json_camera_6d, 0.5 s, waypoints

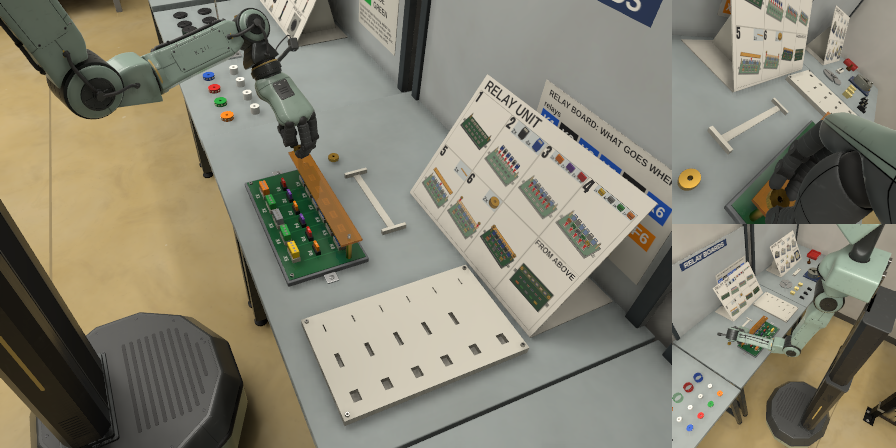R -83 -177 1160, 2 70 71, 61 55 -57, 16, tips 18 37 148, 31 72 150, 8 73 150, -13 52 67. Base. Camera 784, -1 -71 -71
{"arm": {"position": [-0.083, -0.177, 1.160], "rotation": [0.791, -0.446, 0.419, 0.611, 0.554, -0.566], "gripper": 0.016, "thumb": [0.018, 0.037, 0.148], "index": [0.031, 0.072, 0.150], "middle": [0.008, 0.073, 0.150], "ring": [-0.013, 0.052, 0.067]}, "base": [0.000, 0.000, 0.000]}

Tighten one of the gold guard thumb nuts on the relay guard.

{"arm": {"position": [-0.082, -0.177, 1.160], "rotation": [0.982, -0.136, 0.132, 0.189, 0.690, -0.699], "gripper": 0.001, "thumb": [0.022, 0.053, 0.144], "index": [0.029, 0.063, 0.147], "middle": [0.008, 0.067, 0.148], "ring": [-0.013, 0.052, 0.067]}, "base": [0.000, 0.000, 0.000]}
